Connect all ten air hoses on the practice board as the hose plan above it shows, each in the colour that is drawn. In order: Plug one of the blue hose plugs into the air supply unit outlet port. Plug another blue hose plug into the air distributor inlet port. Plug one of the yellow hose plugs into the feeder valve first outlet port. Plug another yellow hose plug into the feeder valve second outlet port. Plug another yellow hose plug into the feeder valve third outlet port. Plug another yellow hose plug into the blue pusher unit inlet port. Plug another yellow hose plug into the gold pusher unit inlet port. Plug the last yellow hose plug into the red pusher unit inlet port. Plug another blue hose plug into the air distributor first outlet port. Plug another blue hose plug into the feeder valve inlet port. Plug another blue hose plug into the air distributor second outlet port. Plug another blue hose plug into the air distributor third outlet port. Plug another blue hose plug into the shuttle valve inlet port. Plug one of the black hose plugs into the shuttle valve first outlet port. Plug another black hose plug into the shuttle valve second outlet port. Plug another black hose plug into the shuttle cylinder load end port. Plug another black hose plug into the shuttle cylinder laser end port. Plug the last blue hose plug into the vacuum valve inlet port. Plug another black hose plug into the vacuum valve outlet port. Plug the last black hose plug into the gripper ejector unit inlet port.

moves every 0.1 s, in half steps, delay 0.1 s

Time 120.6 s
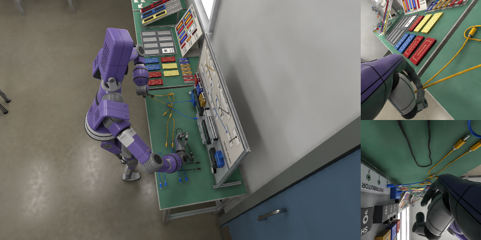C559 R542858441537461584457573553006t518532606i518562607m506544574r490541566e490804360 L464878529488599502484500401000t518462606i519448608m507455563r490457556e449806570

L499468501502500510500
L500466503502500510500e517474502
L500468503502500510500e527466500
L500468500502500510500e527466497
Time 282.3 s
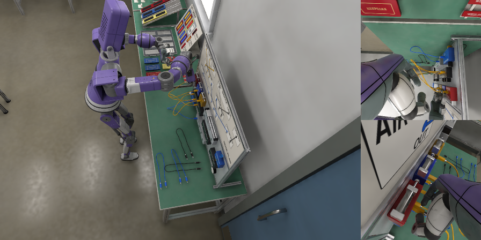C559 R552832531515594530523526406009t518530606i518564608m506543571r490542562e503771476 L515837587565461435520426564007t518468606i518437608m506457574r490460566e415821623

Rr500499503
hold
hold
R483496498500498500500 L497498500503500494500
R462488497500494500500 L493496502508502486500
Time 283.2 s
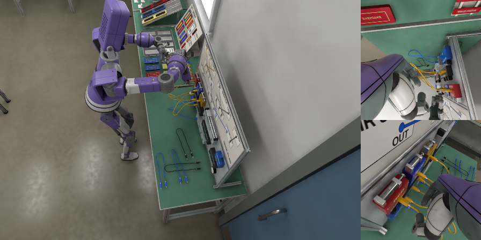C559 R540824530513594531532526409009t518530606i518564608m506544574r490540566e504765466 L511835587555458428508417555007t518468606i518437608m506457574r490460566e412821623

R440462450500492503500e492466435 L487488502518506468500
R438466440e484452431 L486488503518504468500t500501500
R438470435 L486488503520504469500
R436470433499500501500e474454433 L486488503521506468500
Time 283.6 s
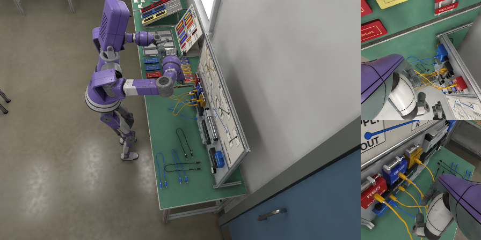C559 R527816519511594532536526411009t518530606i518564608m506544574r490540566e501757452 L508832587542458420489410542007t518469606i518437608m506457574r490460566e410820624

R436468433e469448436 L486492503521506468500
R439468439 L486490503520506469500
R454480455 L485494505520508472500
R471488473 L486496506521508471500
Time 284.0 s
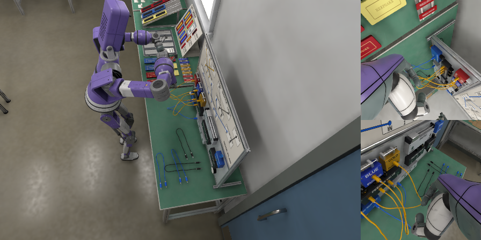C559 R515811506511594532537526411009t518530606i518564608m506544574r490540566e496750441 L504831588530462413471409530008t518469607i518437608m506457574r490460566e408820624

R487496488 L485498508521508471500
L485496508523508472500
L485494508523506472500
L483494506521506471500i500499500
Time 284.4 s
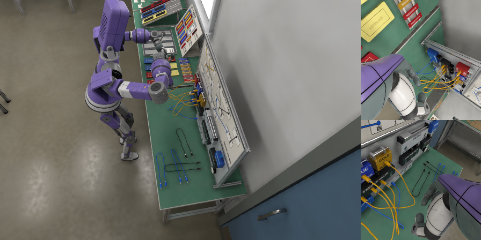C559 R511809503510594532536526411009t518530606i518564608m506544574r490540566e494749437 L500830589516474405451414515008t518469607i518437608m506457574r490460566e405818625

L482496505521508471500
L483496506523508472500
L483494506523508472500
L482494508523508472500t500501500
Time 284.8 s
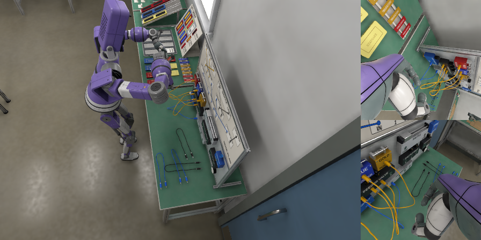C559 R511809503510594531536526410009t518530606i518564608m506544574r490540566e495749438 L496830590508487401435424505008t518469606i518436608m506456574r490460566e402817625

L481498512524510473500
L482502514526510475500
L484502515526510475500
L484502515524512476500
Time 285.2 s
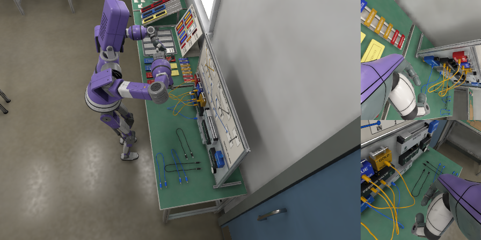C559 R511809503510594531536526410009t518530606i518564608m506544574r490540566e495749438 L492830593499507400420440496009t518470606i518436608m506456574r490460566e398816626

L485502513526512478500
L486502512526510478500
L490500507516506485500
hold
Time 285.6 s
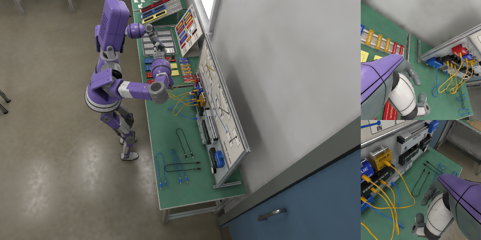C559 R511809503510594531536526410009t518530606i518564608m506544574r490540566e495749438 L488831596494527404411456493009t518470606i518436608m506456574r490460566e395815626

hold
hold
L495500506509504490500
L486500512522508479500
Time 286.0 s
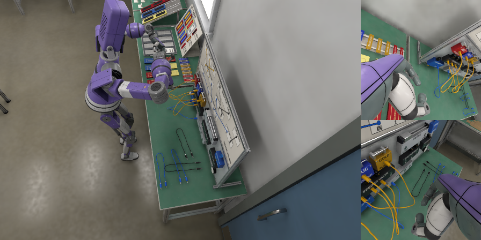C559 R511809503510594531536526410009t518530606i518564608m506544574r490540566e495749438 L488831596494528404410457493009t518470606i518436608m506456574r490460566e395815626

L482500514527510476500
L484500515527512476500
L485502516527514479500
L487502520529514480500t500501500e487490505
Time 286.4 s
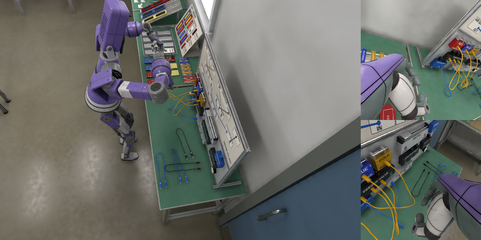C559 R511809503510594531536526410009t518530606i518564608m506544574r490540566e495749438 L484833600493550414403477494009t518470606i518436608m506456574r490460566e391814625

L487500520529514480500
L485500522529514483500
L484498521529512483500
L484502521530514482500i500499500
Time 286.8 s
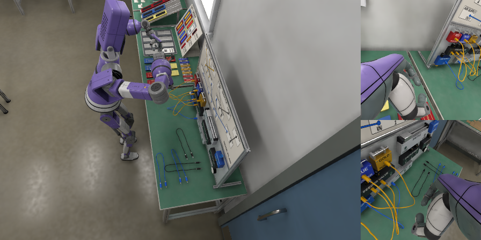C559 R511809503510594531536526410009t518530606i518564608m506544574r490540566e495749438 L481833605493567426401490500010t518471606i518436608m506456574r490460566e389813626

L487502520530514482500
L487500523530514482500
L485500522529514483500
L485502522529514483500
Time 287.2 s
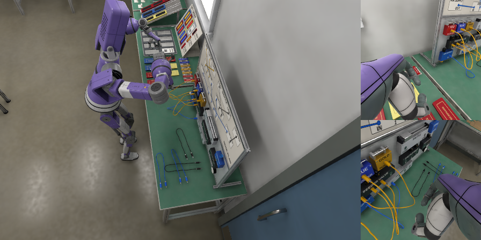C559 R511809503510594531536526410009t518530606i518564608m506544574r490540566e495749438 L478834611498584446401504511010t518471606i518435608m506456574r490460566e386814624

L487500523530514485500
L487496523531514487500
L485492525532516489500
L486492528534516490500
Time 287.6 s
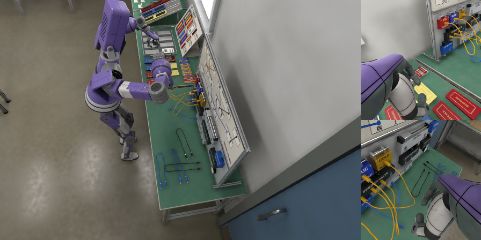C559 R511809503510594531536526410009t518530606i518564608m506544574r490540566e495749438 L475834616502593465403510521011t518471606i518435608m506456574r490460566e384814623

L488490527534516490500
L487490526532516492500t500501500
L484492526532516492500
L484494526532516492500
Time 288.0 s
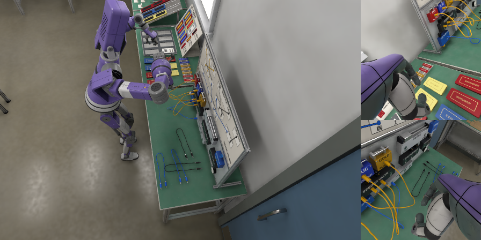C559 R511809503510594531536526410009t518530606i518564608m506544574r490540566e495749438 L472832623506599489407510536011t518471606i518435608m506456574r490460566e382813623

L484494526534516490500
L487494526531516490500i500499500
L491496519522512493500
L493496513515506495500
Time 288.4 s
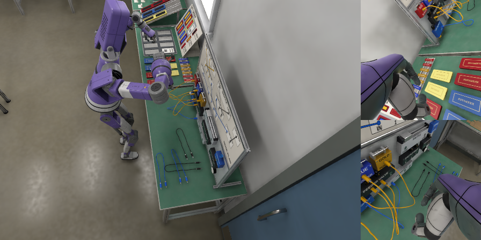C559 R511809503510594531536526410009t518530606i518564608m506544574r490540566e495749438 L470831629514598511413507549012t518472606i518434608m506456574r490460566e379814622

L496498507507502498500
hold
hold
B500501499
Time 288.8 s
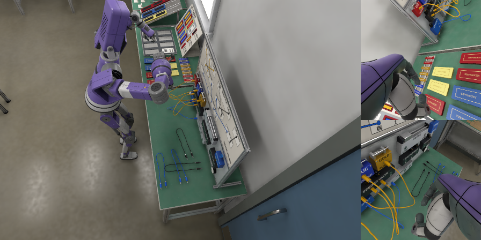C559 R511809503510594531536526410009t518530606i518564608m506544574r490540566e495749438 L469830631515598515414505550012t518472606i518434608m506456574r490460566e378814621

B497505491
B493512477
B489521462
B486527451
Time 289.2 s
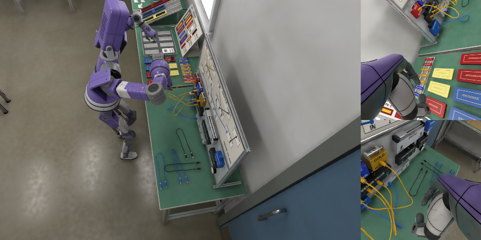C559 R508809500511594531532526409009t518530606i518564608m506544574r490540566e491749437 L472830631515598515416505554012t518472606i518434608m506456574r490460566e380814624

B485530447
L501500501 B486529448
B488525455
B491517467
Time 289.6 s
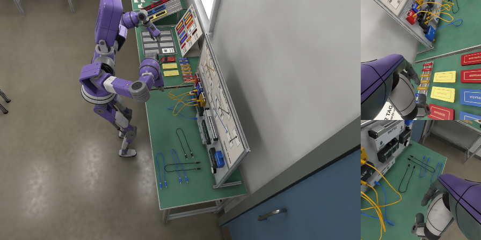C559 R496809498517594528516526405009t518530606i518564608m506544574r490540566e466749437 L482830632518598511427505568012t518472606i518434608m506456574r490460566e392814642

B495508483
B498503492
B497505488
R501500499 B494510475
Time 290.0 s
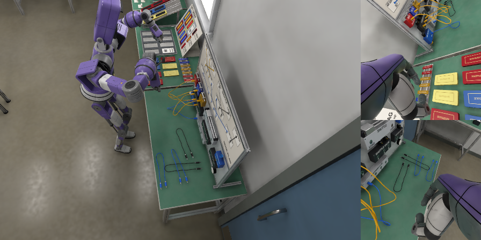C559 R493809496518594528512526404009t518530606i518564608m506544574r490540566e460749438 L486830630518598511430505571012t518472606i518434608m506456574r490460566e396814645

B491516463
B488522452
B485526442
B484529434
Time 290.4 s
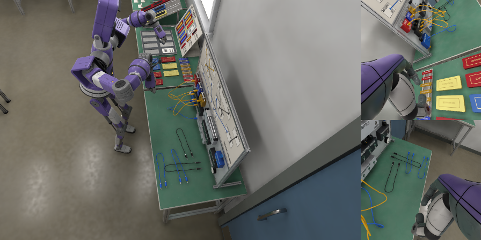C559 R485809493521594526501526403009t518530606i518564608m506544574r490540566e449749439 L493830628519598509438505579012t518472606i518434608m506456574r490460566e403814651

B483532428
B482533425
B482534424
B482534424
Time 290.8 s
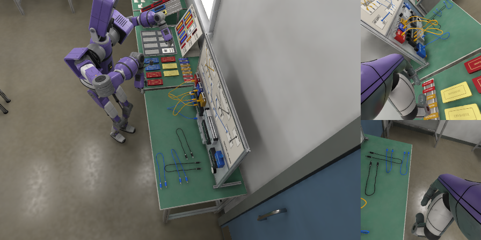C559 R468809491526594520480526406009t518530606i518564608m506544574r490540566e422749444 L506830620521598504457505590012t518472606i518434608m506456574r490460566e423814662

B483532427
B483530431
B485527437
B487524445
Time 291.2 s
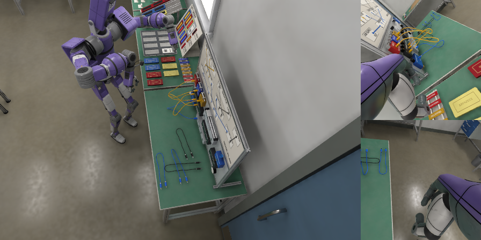C559 R451809492530594513458526413009t518530606i518564608m506544574r490540566e392749460 L518830608521598499480505598012t518472606i518434608m506456574r490460566e451814669

B489519456
B492514468
B495509479
B498504490
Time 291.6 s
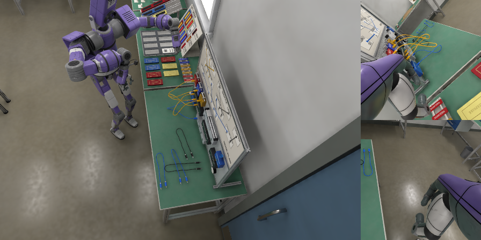C559 R443809494531594510449526418009t518530606i518564608m506544574r490540566e381749468 L523830603521598497490505599012t518472606i518434608m506456574r490460566e462814670

B497503491
B494508480
B489516463
B485523449
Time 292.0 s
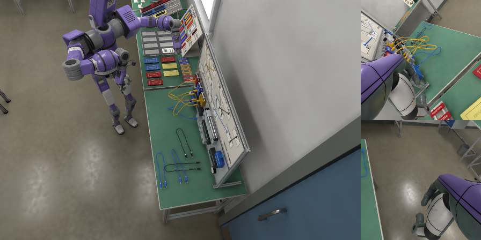C559 R440809493532594509445526421009t518530606i518564608m506544574r490540566e378749471 L524830598521598496495505600012t518472606i518434608m506456574r490460566e465814670

B482528439
B481531433
B481531431
B482530434
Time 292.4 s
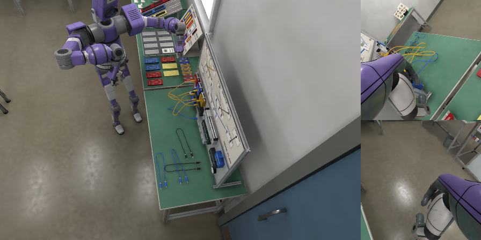C559 R425809502533594502430526434009t518530606i518564608m506544574r490540566e359749493 L530830587519598492516505599012t518472606i518434608m506456574r490460566e488814668

B484527441
B487521454
B491514467
B495507483
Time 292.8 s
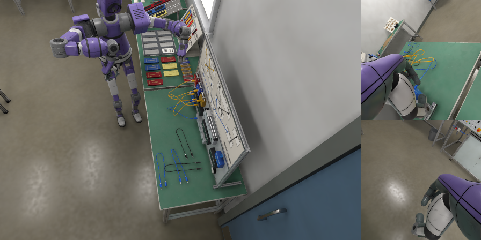C559 R417809509533594497421526444009t518530606i518564608m506544574r490540566e350749508 L533830579518598489530505595012t518472606i518434608m506456574r490460566e501814665

hold
hold
hold
hold
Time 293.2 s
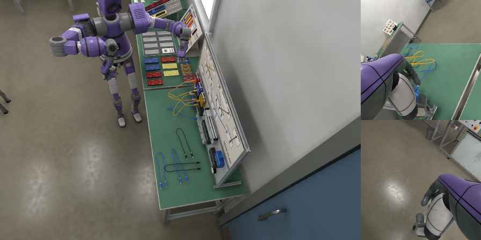C559 R415809509533594497420526446009t518530606i518564608m506544574r490540566e349749511 L532830577518598489531505595012t518472606i518434608m506456574r490460566e504814664

hold
L519500503
L540500507
L558502510500502500500
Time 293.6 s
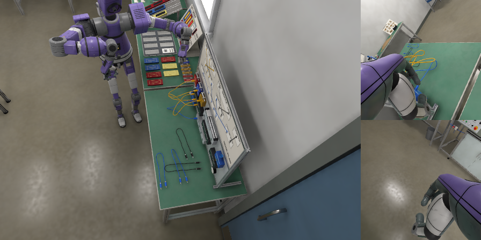C559 R415809510533594497420526446009t518530606i518564608m506544574r490540566e349749511 L536830578518598489531506595012t518472606i518434608m506456574r490460566e505813663

L574504514
L583504516
L584504515
L585502502500502497500
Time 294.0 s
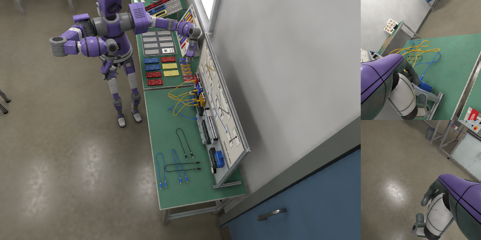C559 R416809510533594497420526446009t518530606i518564608m506544574r490540566e349749511 L554831581517598488532506595012t518472606i518434608m506456574r490460566e510809659

L586502489
L586504481
L578508477500500500500
L560506473
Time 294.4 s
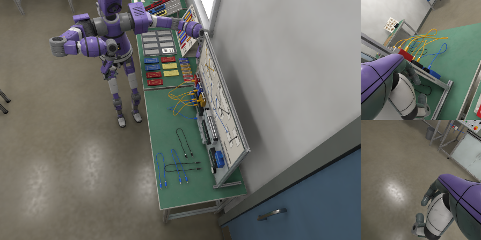C559 R416809510533594497420526446009t518530606i518564608m506544574r490540566e349749511 L570832578517598488533506594012t518472606i518434608m506456574r490460566e517801653

L538500467
L528500463500498497500e518478460
L527500459
L522500452
